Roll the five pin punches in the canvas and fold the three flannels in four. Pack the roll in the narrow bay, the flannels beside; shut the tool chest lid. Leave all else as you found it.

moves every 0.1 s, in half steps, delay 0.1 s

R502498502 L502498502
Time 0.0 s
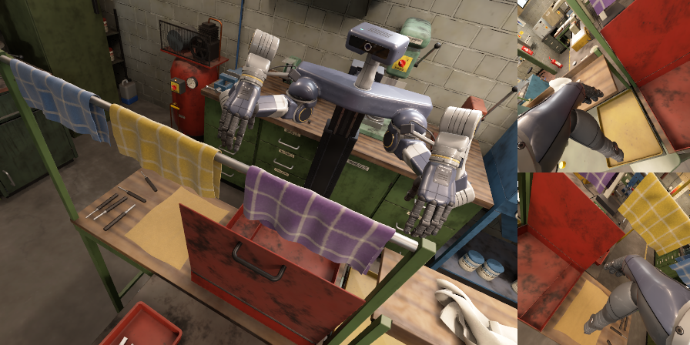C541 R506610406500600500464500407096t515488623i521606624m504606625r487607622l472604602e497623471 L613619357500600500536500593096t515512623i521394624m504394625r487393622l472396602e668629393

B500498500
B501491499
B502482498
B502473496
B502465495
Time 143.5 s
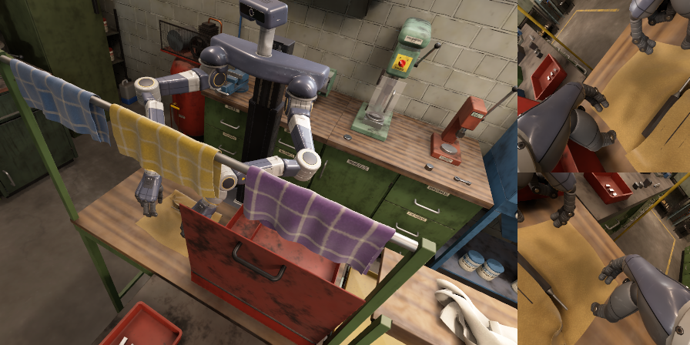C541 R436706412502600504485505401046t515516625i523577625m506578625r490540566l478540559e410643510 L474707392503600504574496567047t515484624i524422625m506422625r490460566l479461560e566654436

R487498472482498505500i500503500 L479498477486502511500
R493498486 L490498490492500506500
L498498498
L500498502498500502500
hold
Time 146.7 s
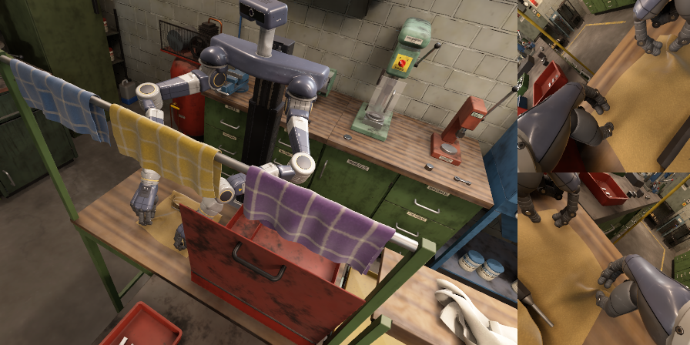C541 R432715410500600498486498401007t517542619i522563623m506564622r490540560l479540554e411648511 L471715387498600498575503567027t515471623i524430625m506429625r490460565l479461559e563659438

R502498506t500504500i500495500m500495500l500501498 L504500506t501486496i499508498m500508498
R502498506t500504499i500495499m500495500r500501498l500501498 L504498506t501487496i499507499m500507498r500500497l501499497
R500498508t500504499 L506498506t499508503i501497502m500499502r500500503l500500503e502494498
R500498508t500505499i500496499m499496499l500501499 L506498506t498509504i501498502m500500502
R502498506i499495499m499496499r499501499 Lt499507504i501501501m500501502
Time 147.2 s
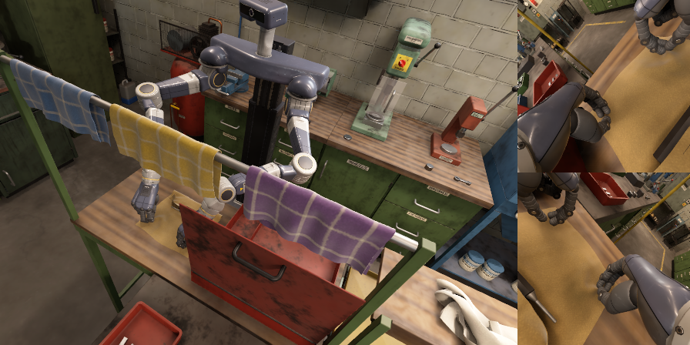C541 R432715411500600497486498401000t517547619i523557623m506556622r491541557l479541552e410648512 L472715388498600498575503567013t515464623i523436625m506436625r490460565l479461559e565659438

R502498506t500505498 L504498504t500500501i500504500m500504500
R502498506t500506498i499494499m500497500r499501499 L504498506t500497501i500504500m500504500
R502498506m500497500r500502499 L504500506t500497500i500504500m500504500
R502498506t501506498m500497499 L504500506t500497500i500504500m500504500
Rt501507498i499493498m500496499 Lt500496500i500505500m500504500
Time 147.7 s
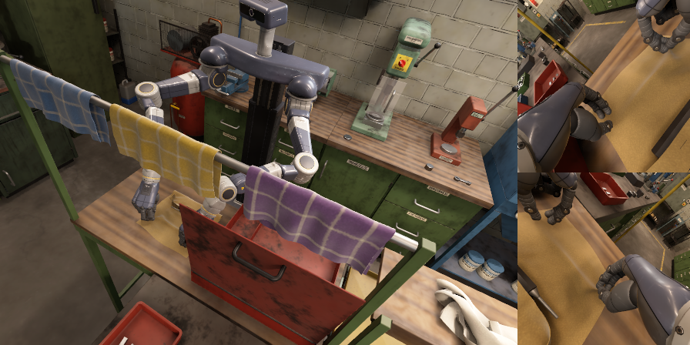C541 R433715412500600498486498401000t516548620i523556624m505553622r490543556l478542551e409648512 L473715389498600498575503567006t515462624i524441625m506442625r490460566l479461560e566659438

R500500504 Li500505500m500504500
Rt501508497 Lt500496500i500505500m500504500
Rt501509496i499492497m500496498 Lt500495500i500505500m500505500
Lt500495500i500505500m500505500
Lt500495500i500506499m500505500
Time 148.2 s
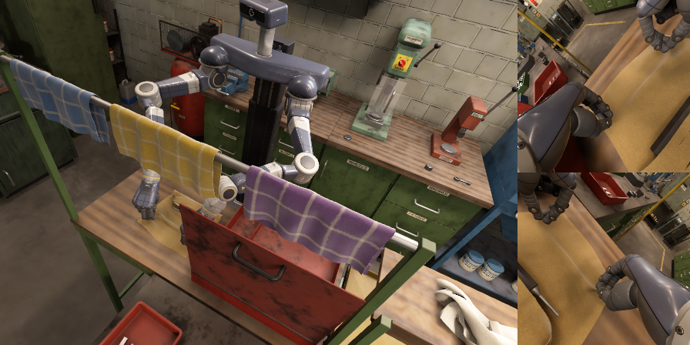C541 R433715412500600498486498401000t516549620i523555624m506552622r490543556l478542551e409648512 L473715389498600498575503567000t515458625i524448626m506448625r490460566l479461560e566659438

Li499503499m500501499
Lt501489496i498506498m499505497r500500499l500500499
Rt501507497i499493498m500497499 Lt501485494i497508497m499509496r500500498l500500498
R502496502t500504499i499495499m500499500 L502500502t501490496i499503499m499505498r500499499
R502494502t500502500i499496499m500500501 L500496502t501498499i500498500m500499500r500500501l501500500
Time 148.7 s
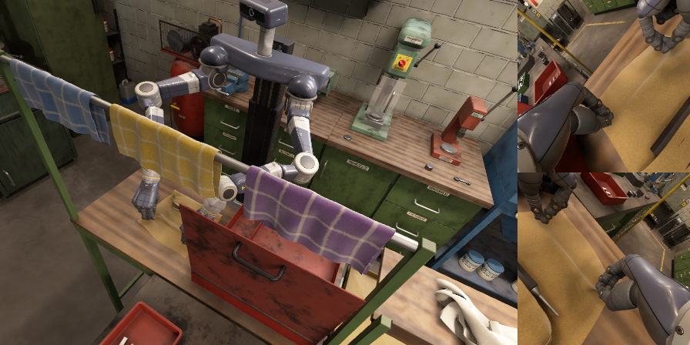C541 R433715412500600498486498401000t516548620i523555624m506551622r490543556l478542551e409648512 L473715389498600498575503567000t515457625i524451625m506450625r490460564l478461558e566659438

R500492500t500498501i500499499m500503501r500499502l500500501 L500492502t500510499i501489501m500488500r500500502l500500501
R500490500t500490502i500503500m501507502r500498506l501499503 L500488500t500503500i500494501m500496500
R500488496t499483503i501509501m501512502r500499506l501498505 L498488496t500510500i500489500m500490500l500500501
R500490490t499487503i500506501m500507502r500499504l500499504 L494490492t500503500i500496499m500498500
R497494484502500500500t500490501i500507500m500507501r500500502 L488494488502500498500t500508500i500492499m500492500
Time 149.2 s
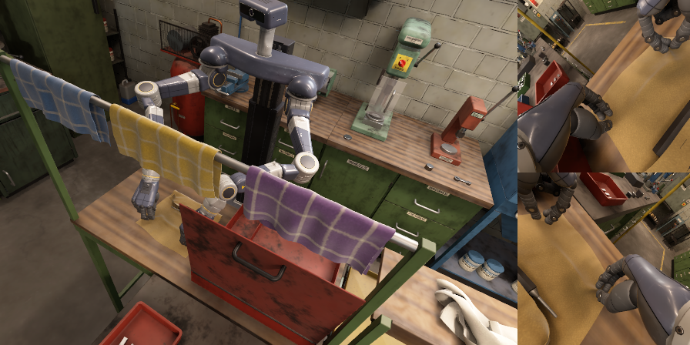C541 R432713411500600498486498401010t515536624i524561625m507561625r490541562l479540555e410647512 L472713388498600498574503567009t515465625i524441626m506441625r490460566l479461559e565658437

R495496482t500495500i500504500r500500502l500500502 L485496485t500503500i500497500m500498500
R493496482502500500500t500496500r500500502 L485496483t500505500i500495500m500495500
R495496482i500502500m500502500r500500502l500500502 L487496484500500498500
R497496486502500500500 L490496488t500503500i500497500m500497500
R498496490t500499500r500499501l500500501 L494496492500500500500
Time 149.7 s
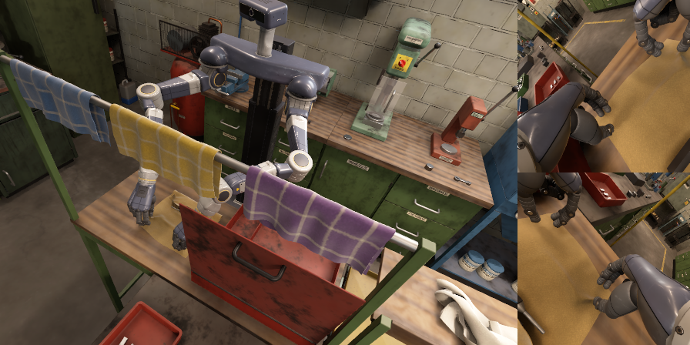C541 R431712406500600500486500401023t515528624i523566625m506566625r490541565l478540558e413648507 L468712383500600499575501567022t515471625i524435625m506434625r490460566l479461559e558656437

Rr500499501l501499501
L500498502
L500498502500500500500
hold
hold
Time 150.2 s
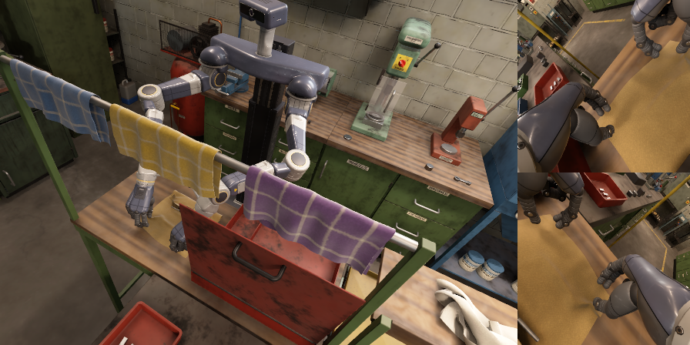C541 R431712405500600500486500401024t515527624i523566625m506566625r490540566l479539559e414647507 L467712383500600499575500567024t515472625i524434626m506434625r490460566l479461559e557656437

R502500502 L502502502
R502502504 L502504500
R502504504 L500506500
R502506504 L498506500
R502508504 L498506500
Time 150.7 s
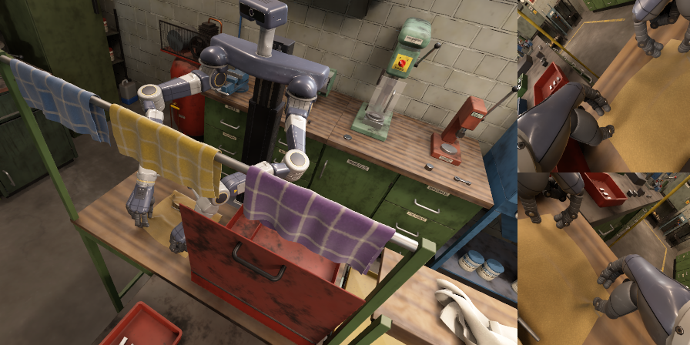C541 R431713405500600500486500401024t515527624i523566625m506566625r490540566l479539559e414648507 L467713382500600499575500567024t515472625i524434626m506434625r490460566l479461559e556657437

R502508504 L500506500
R500506504e504498496 L502506502
R500504502 L502506502
R500504502 L502504502
R502504502 L502506502
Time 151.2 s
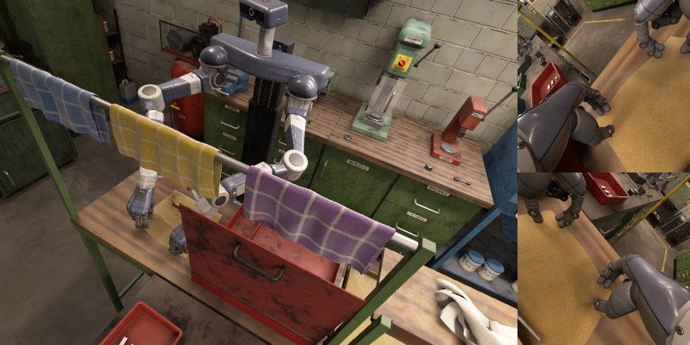C541 R431715405500600500486500401024t515527624i523566625m506566625r490540566l479539559e414648506 L467715382500600499575501567024t515472625i524434626m506434625r490460566l479461559e555657438

R502504502
hold
hold
R502504504t501504500i500499500m500498500 Lt501496499i499502499m500502499
Rt501512497i500495499m500495498r500500498l500500498 L504506504t501490498i499505499m500504499r500500498l500500499
R502504506t502519494i499491498m500491497r500500497 Lt502483495i499508498m500507497r500500497l500500497
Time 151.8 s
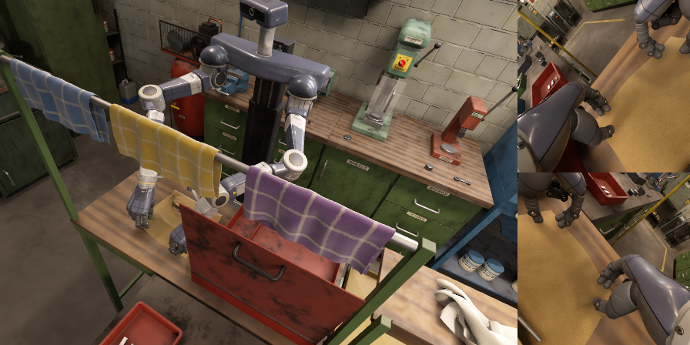C541 R431715406500600500486500401018t515531624i523565625m506564625r490540565l479539559e414648507 L467715382500600500575500567020t515471624i523436625m506436625r490460566l479461559e555657438

Rt502519493i499491497m499491496r500500497l500500497 L504504504t502478493i499509498m500509497r500500497l501500497
R500502506t501512496i499493498r500500497 Li499507498r500500497
Rm500496499r500500497l501501498 Lt500495499i500504499m500503500r500500497l501499498
R500500508i499495499r500500497l501501498 L506500504t499513506i501497502m500497503r500500503l500500503
Rt500506498i499494498m500496499r500500497l500501498 L506500506t499510505i501499502m500500503
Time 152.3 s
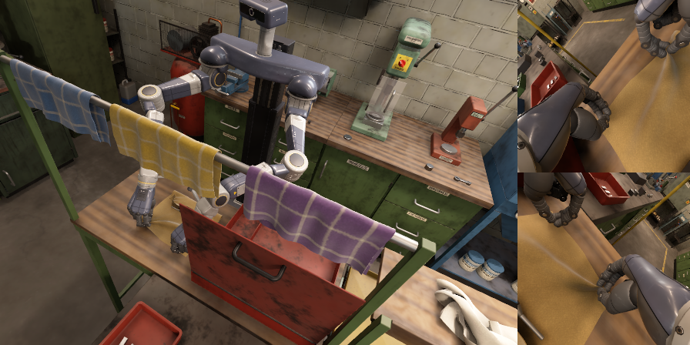C541 R431715406501600500486500401000t517546620i523559624m506557622r490540561l479540555e414648507 L467715382500600499575501566000t516453619i523442623m506443623r490460562l479460556e556658438

R498500506t501507498i499493499m500495499l500500498 Lt499506504i500501502m500501502r500500504
Ri499493498r500501497l500500498 Lt500498501i500503501m500504501
Rt501508497i499492498m500494498l500501498 L502504504t500496500i500505500m500505500
R500502504t500509497i499491498m499494498 Lt500495500i500507499m500505500
Rr499501499l500501499 Lt500495500i500507499m500506500
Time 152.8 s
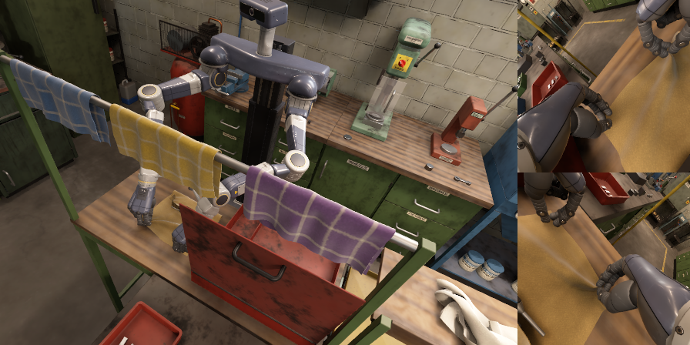C541 R431715407500600500486500401000t517545621i523558624m506556623r490541557l479541552e413648508 L468715383499600499575501567000t515459624i524444626m506446625r490460566l479461559e557658438

Rt501510496i499491497m500493497l500501499 Lt500495500i500506499m500505500
Rt501511495m500493497r500502499 Li500505499m500505499
Lt500496499i499502500m500502499
Ri498491497 Lt501489496i498505498m499506497r500500498l500500499
Lt502481492i496509496m498510495r500500497l500500497
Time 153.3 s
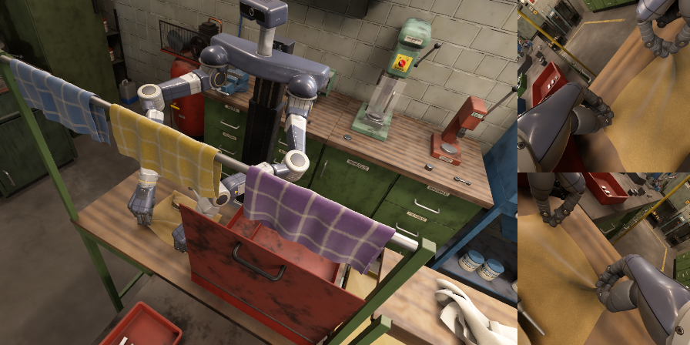C541 R431715407500600500486500401000t517545621i524557625m506554623r490543556l478542551e413648508 L468715383500600499575501567000t515457625i525449626m507450626r490460566l479461559e557658438

Lt502477490i496511495m498512494r500500497
Lr500500497l501500497
Rm500493497 Lr500500497
Rt500512495 Lm497508495r500500497l501499498
Lr500500497l500500498
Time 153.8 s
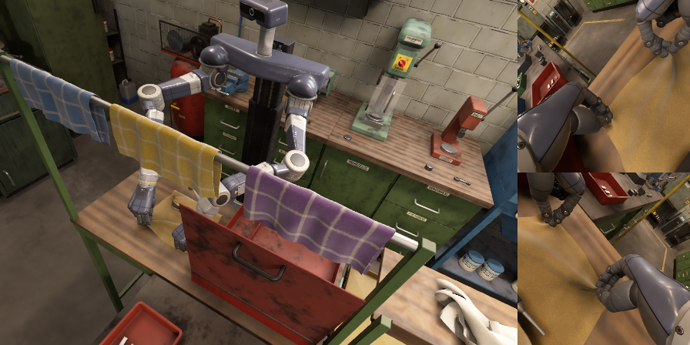C541 R431715407500600500486500401000t517545621i523557625m506554623r490543556l478542551e413648508 L468715383500600499575501567000t516454624i523450625m507454625r490460561l479461555e557658438

Lm499508495l500500498
Ri498490496 Lr500499497l500500498
Ll500499498
hold
Lr500499499l500499499
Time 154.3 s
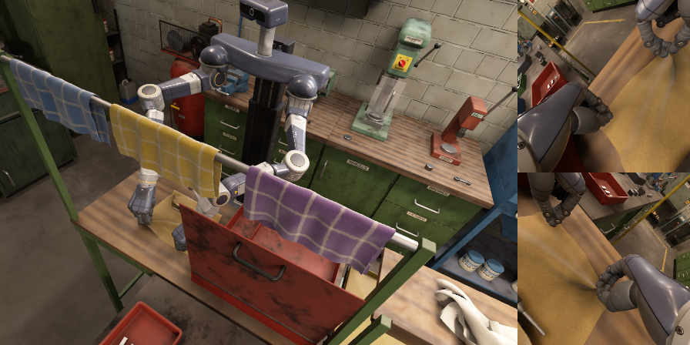C541 R431715407501600500486500401000t517545621i523557625m506554624r490543556l478542551e413648508 L468715383499600499575501566000t514451623i523450625m504455624r490459557l479459551e557658438

Ll500499499
Lr499499499
Lr499499499
Lr500498499
hold
Lr500499500
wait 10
L506502502506500494500t503484493i498510496
L508500506510500488500t502491496i499506497m501503498r500502502l500501501
L510500510t501509500i501492501m501491501r500504505l501502506
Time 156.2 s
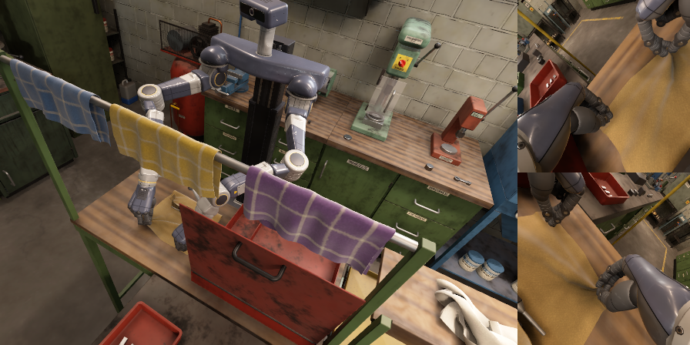C541 R431715407501600500486500401000t517545621i523557625m506554624r490543556l478542551e413648508 L469715383504600503575495566000t515451623i523449626m504455624r490457556l478459551e555656438

L512502512t500509501i500497500m502491501r500501506l501502505
L514502511500500500500t499517501i500489500m501487501r500501505l500501503e514498497
L512504512498500502500t498523502i500483498m501478502l500500502
L510504508496500504500t499518501i499481498r500500502
L506504504492500508500t500510500i499484498r500500502l500500502
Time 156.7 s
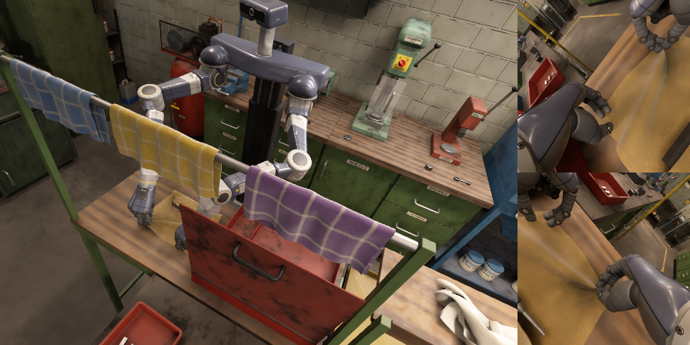C541 R431715407500600500486500401000t517545621i523557625m506554624r490543556l478542551e413648508 L471715386502600502575497566027t515474624i524430624m506433625r490460563l479461557e560657437

L504504502490500510500i499490499m500495501r500500502l500500502
L502506504490500508500t500502500i500501501r500500502
L502506502494500506500i501506502
hold
Lt500502501i500504501
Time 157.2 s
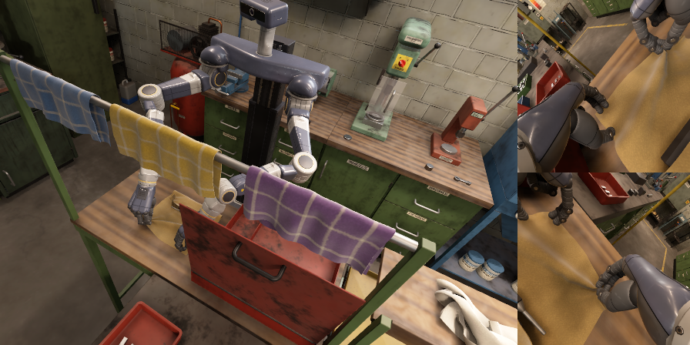C541 R431715407500600500486500401000t517545621i523557625m506554624r490543556l478542551e413648508 L471715386496600496575506566034t515477624i524427625m506428626r490460566l478461559e564659438

L500508502i500502500m500501500
hold
hold
L498508500t500499500i500503500m500503500
L498508496t501496499m500503499
L496508496t501488498i499506499m500506498r500500497l501500498
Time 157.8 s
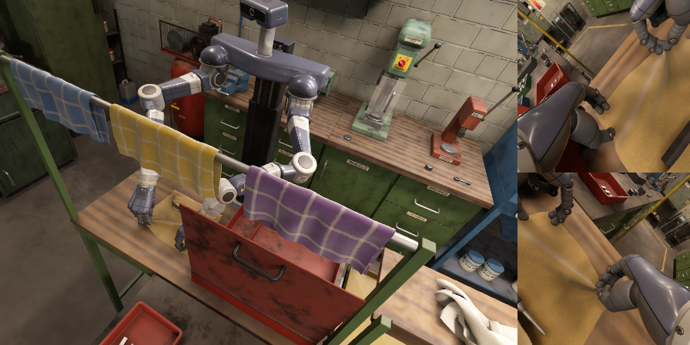C541 R431715407500600500486500401000t517545621i523557625m506554624r490543556l478542551e413648508 L471715385496600496575505566031t515477624i524431625m506431625r490460566l478461559e564659438

L494508496498500502500t501486497i499506499m500506498
L494506496t502483496i499508498m500507498r500500497l501500497
L494504496498500502500t502485496i499508498m500508498r500500497
L494502496t501489497i500507498r500500497l500500498
L494500498t500493498i500505499m500505499r500500497l500500498
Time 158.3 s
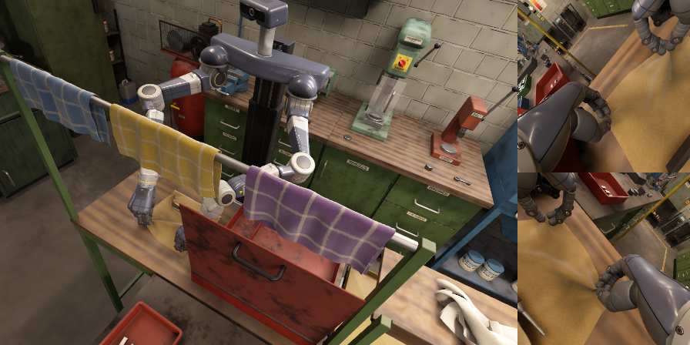C541 R431715407500600500486500401000t517545621i523557625m506554624r490543556l478542551e413648508 L470716384495600496575507566000t517455619i522442623m506442622r490460561l479461555e562659438

L496498498t500495498i500504499m500504499r500500497l500499498
L496498498t500495499i499504500m500504500l500499498
L496498498r500499498l500499498
L496498498t501494498i499505499m499504499r500499498l500499498
Lt501492497i500506498m499505498
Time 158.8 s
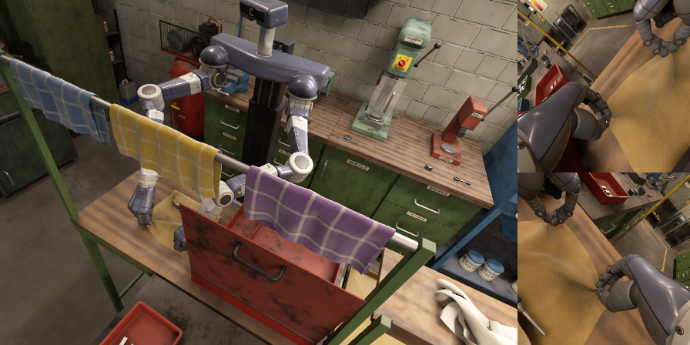C541 R431715407500600500486500401000t517545621i523557625m506554624r490543556l478542551e413648508 L468716383495600495575507566000t516453620i522444624m506447622r490459557l479459552e561659438

Lr500499499l500499499
Li499506498m500504499
Lt501492497i499507498r499499499
Lr499499499
Lr499499499
R500502502 Lt501491496m500504498
R500498502 L502496504
R502494504 L502492504
R504488506498500500500 L502486506i498507497r500499500
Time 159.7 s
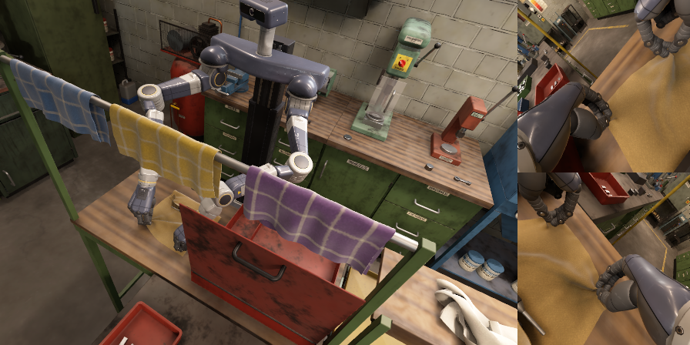C541 R431715407500600500486500401000t517545621i523557625m506554624r490543556l478542551e413648508 L468715383495600495575507566000t516453620i524445624m506448622r489458556l478458551e561659438

R506482508 L502480510m500504498
R506478508498500500500 L504478510500500498500t499508504i500499501m500498503r501502510l501503509
R504480508498500500500 L506480508502500498500t499506504i501501501m500500503
R502482508498500500500 L504480508t499504503m500501502r500502508e500484494
R504482508498500500500 L504480510502500498500t499499501i500503500m500503500
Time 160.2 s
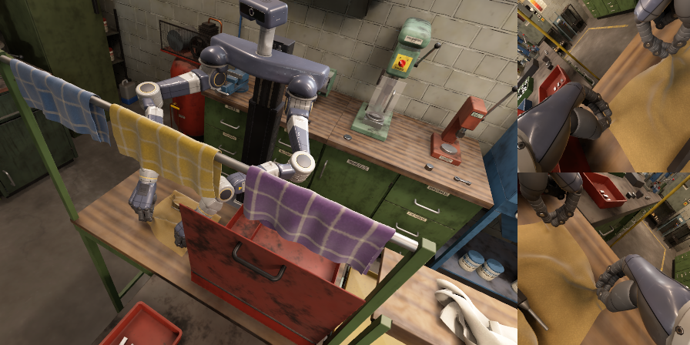C541 R432710408500600498486498401000t517545621i523557625m506554624r490543556l478542551e411646510 L469710385496600496575506566000t516459624i524446625m506448625r490460566l479461560e563656437

R506480508498500500500 L504480510i500504500
R504480508498500500500 L504482510t500496499i499501500m500502499l500500499
R502484506e498488500 L502484508t501487495i498505498m500507497r500500497l500500498
R502488504 L502488506t502480491i498508496m499510494l501500497
L502492504t502480491i498509496m499510494r500500497
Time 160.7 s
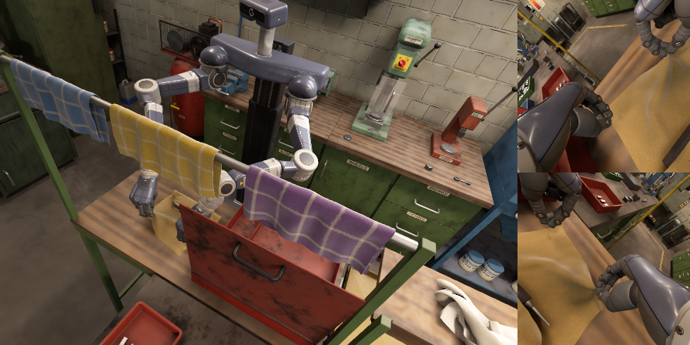C541 R433706410500600497486497401000t517545621i523557625m506554624r490543556l478542551e409643511 L470706387497600497575505566000t516456624i523448625m506450625r490460565l479461558e564654436

Lm499509495r500500497l501500497
Lr500500497
R502498504 Lr500500497l500500498
Lr500500497l500500498
Ll500500498
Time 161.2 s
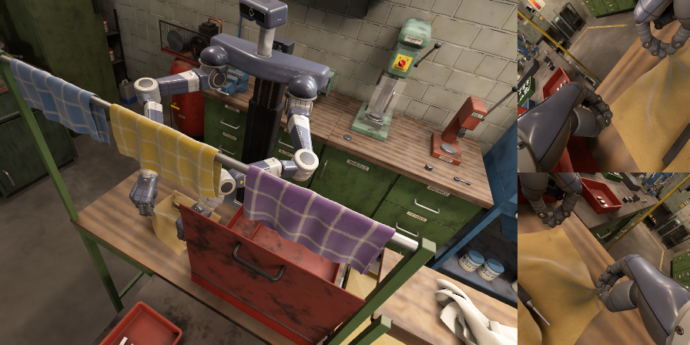C541 R433706410500600497486497401000t517545621i523557625m506554624r490543556l478542551e409643511 L470705387497600497575504566000t516455623i523448625m506451624r490460560l479461555e564654436

Lr500499497l500499498
L498502500t502484493i498507497m499507496r500499499
L494506500502502498500t501495498i499502499m500500499r500500502l500500502
L488512498502506498500t500508500i500494500m501491500r500500506l500501505
L482516497500508498500t500520502i501487501m501484501
